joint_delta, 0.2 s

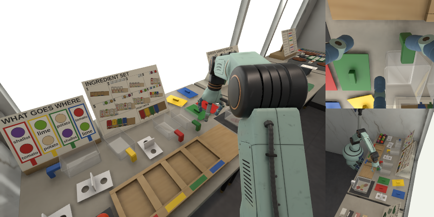R joints 35 26 73 7 72 -104, 462 -312 98, 1 0 -100, 38 93 0, 75, tips 0 -46 146, 39 23 147, -40 23 147. Torso joints 180. Base. Head -28 36. Camera 57 170 557, 71 -38 -59, -47 -88 0

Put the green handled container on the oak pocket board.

R502499502501499497501t500500500i500500500m500500500 B514510494
